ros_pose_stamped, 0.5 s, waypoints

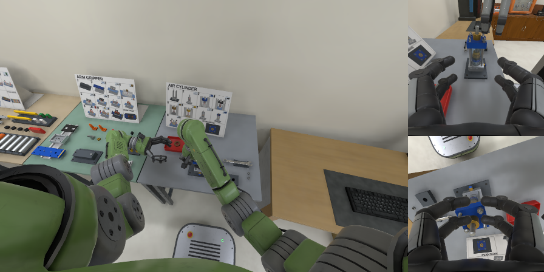R 411 102 174, 1 0 -100, 25 97 0, 15, tips 18 -15 131, 18 15 130, -18 16 131, -18 -16 130. L 461 259 159, 0 -97 -25, -100 0 0, 72, tips 18 44 147, 18 -44 147, -18 -43 147, -18 44 146. Base. Camera 106 14 828, 58 8 -81, 14 -99 0
right_pose: {position: {x: 0.4115, y: 0.1023, z: 0.1737}, orientation: {x: 0.124, y: 0.992, z: 0.002, w: 0.003}}
right_gripper: {position: 0.0147}
right_thumb: {thumb_x: 0.0184, thumb_y: -0.0155, thumb_z: 0.1306}
right_index: {index_x: 0.0184, index_y: 0.0152, index_z: 0.1305}
right_middle: {middle_x: -0.0184, middle_y: 0.0158, middle_z: 0.1310}
right_ring: {ring_x: -0.0184, ring_y: -0.0160, ring_z: 0.1305}
left_pose: {position: {x: 0.4613, y: 0.2590, z: 0.1594}, orientation: {x: 0.560, y: -0.560, z: 0.431, w: 0.432}}
left_gripper: {position: 0.0722}
left_thumb: {thumb_x: 0.0184, thumb_y: 0.0440, thumb_z: 0.1466}
left_index: {index_x: 0.0184, index_y: -0.0442, index_z: 0.1467}
left_middle: {middle_x: -0.0184, middle_y: -0.0434, middle_z: 0.1469}
left_ring: {ring_x: -0.0184, ring_y: 0.0443, ring_z: 0.1464}
base: {forward: 0.0000, left: 0.0000, turn_left: 0.000}

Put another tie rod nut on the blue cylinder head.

right_pose: {position: {x: 0.3969, y: 0.0846, z: 0.1851}, orientation: {x: 0.114, y: 0.994, z: 0.000, w: 0.002}}
right_gripper: {position: 0.0149}
right_index: {index_x: 0.0184, index_y: 0.0155, index_z: 0.1306}
right_middle: {middle_x: -0.0184, middle_y: 0.0158, middle_z: 0.1302}
right_ring: {ring_x: -0.0184, ring_y: -0.0161, ring_z: 0.1299}
left_pose: {position: {x: 0.4613, y: 0.2590, z: 0.1594}, orientation: {x: 0.562, y: -0.562, z: 0.430, w: 0.428}}
left_gripper: {position: 0.0719}
left_thumb: {thumb_x: 0.0184, thumb_y: 0.0439, thumb_z: 0.1466}
left_index: {index_x: 0.0184, index_y: -0.0443, index_z: 0.1467}
left_middle: {middle_x: -0.0184, middle_y: -0.0437, middle_z: 0.1469}
left_ring: {ring_x: -0.0184, ring_y: 0.0439, ring_z: 0.1472}
